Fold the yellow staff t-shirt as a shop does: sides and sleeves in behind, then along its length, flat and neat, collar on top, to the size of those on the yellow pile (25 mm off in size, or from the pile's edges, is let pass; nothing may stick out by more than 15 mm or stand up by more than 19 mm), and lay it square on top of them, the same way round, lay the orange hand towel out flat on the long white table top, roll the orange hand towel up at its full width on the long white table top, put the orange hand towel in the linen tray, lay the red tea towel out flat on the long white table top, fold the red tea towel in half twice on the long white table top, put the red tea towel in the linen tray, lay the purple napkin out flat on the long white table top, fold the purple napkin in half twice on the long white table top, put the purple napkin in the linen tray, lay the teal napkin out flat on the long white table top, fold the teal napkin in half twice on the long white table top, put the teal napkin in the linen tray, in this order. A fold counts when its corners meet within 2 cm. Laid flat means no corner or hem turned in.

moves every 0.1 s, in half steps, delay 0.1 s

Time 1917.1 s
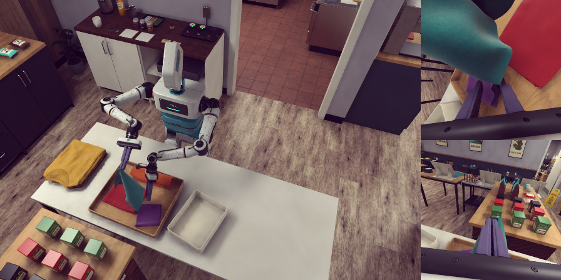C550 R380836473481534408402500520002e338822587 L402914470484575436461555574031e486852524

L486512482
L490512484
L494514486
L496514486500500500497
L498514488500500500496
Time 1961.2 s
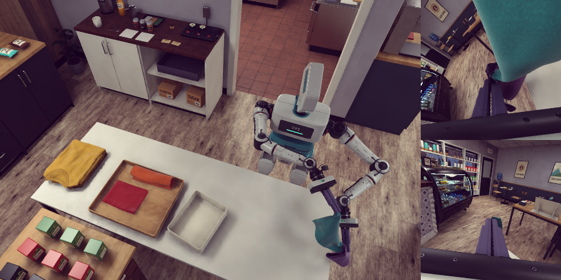C550 R656827404534517408406500465002e575825514 L686904384499544410422555528003e746852486

hold
hold
hold
hold
hold
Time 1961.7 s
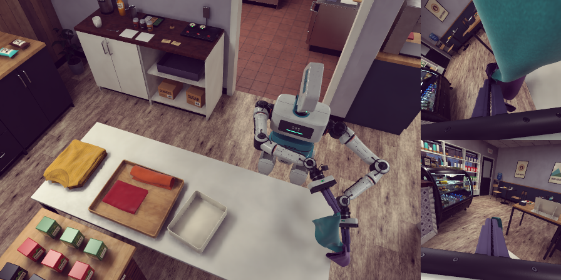C550 R656827404534517408406500465002e575825514 L686904384499544410422555528003e746852486

hold
hold
hold
hold
R492474498 L492474496
R486448498 L486448494
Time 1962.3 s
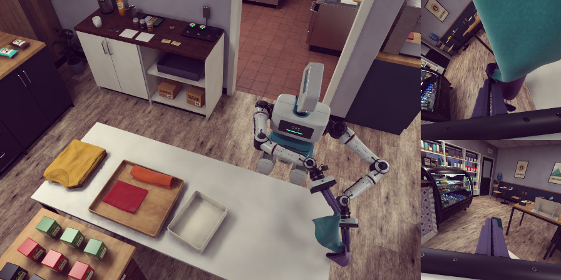C550 R656827404534517408406500465002e575824514 L686903384499544410422555528003e746852486

R482438498 L482438496
R480442496 L480444498
R464458497500502500500e482470510 L462458497
R442474497500506500500 L442472497e462498471
R432482495500506500500 L432480499e453498467
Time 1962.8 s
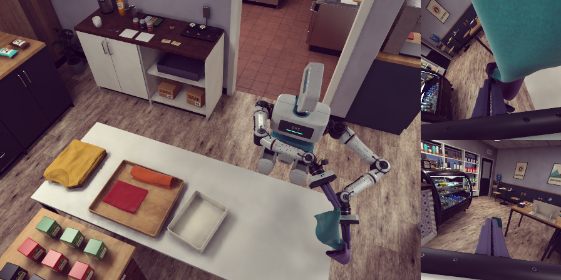C550 R648813403533517407406500467002e571816517 L679889383499544410422555528003e742849482

R432482495500506500500 L434480499
R434482497500506500500 L436482497
R436482497500506500500 L436482497
R438492495500508500500 L438490495
R442502493500508500500 L440502493
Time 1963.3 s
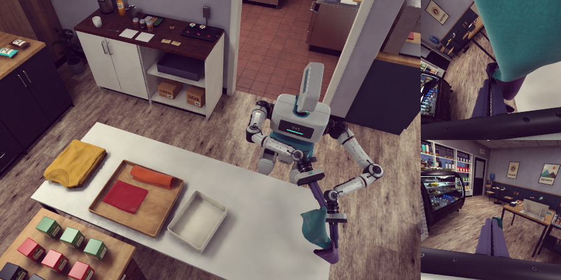C550 R629808402527517405404500473002e561815520 L660884383499544410421555528003e728851474

R444506493500508500500 L442508493
R442506493500510500500 L444508493
R442506493500510500500 L442506493e446502483
R448506495500508500500e478500510 L446508497e448500485
R464514505500506500500 L464514507
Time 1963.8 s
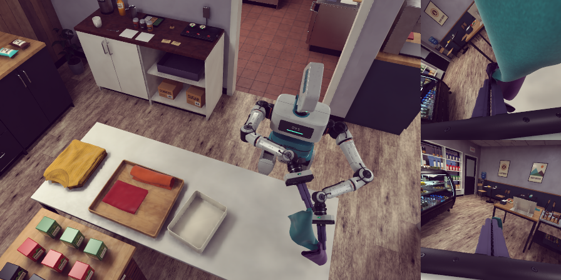C550 R614810400519517403402500481002e554817522 L644886381499544410422555528003e713852470

R486520518500504500500 L486522516500500500500
R496526522500504500500 L496526522
R494526522500504500500 L494524522
R492526520500504500500 L494526522
R494526520 L492526522
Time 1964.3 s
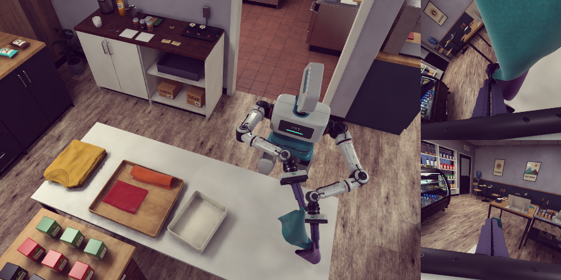C550 R610815405515517403401500485002e548821524 L640892386499544410422555528003e712856470

R494526522500504500500 L494526522
R494524522 L494524522
R492524522500504500500 L492524524
R492524524e482506510 L492524524
R494524524502502500500 L492524522
